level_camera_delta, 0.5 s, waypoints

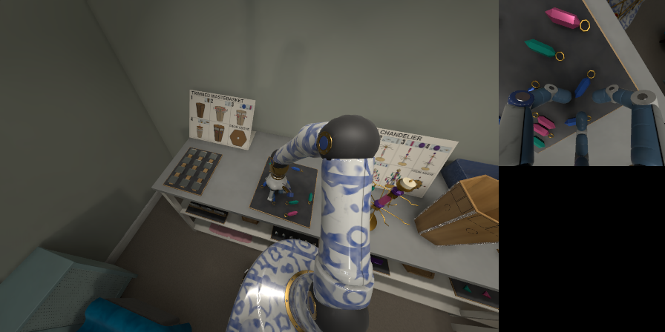R 123 724 398, 3 100 -3, -100 3 -2, 34, tips 0 -26 133, 22 12 133, -22 12 133. Base. Head 20 52. Camera 1607, 0 79 62, 100 0 0

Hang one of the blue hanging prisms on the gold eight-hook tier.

R496502500503501503499t500500500i500500500m500500500 B500500500
